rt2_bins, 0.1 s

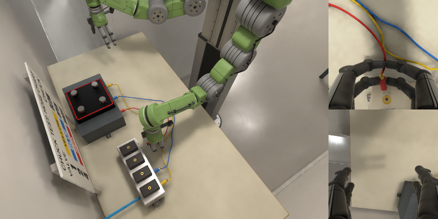R 377 -416 186, 0 0 -100, 0 100 0, 126, tips 18 -74 147, 18 74 147, -18 74 147, -18 -74 147. L 511 164 36, 0 0 -100, 28 96 0, 0, tips 19 9 131, 18 -4 131, -18 -13 130, -18 12 130. Base. Camera 700 440 895, -34 -38 -86, -76 65 1

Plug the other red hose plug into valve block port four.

0 128 128 128 128 128 128 0 128 128 128 128 128 128 128 128 128 128 128 128 130 129 127 128 128 128 255 128 128 128 128 128 128 128 128 128 128 128 128 128 128 128
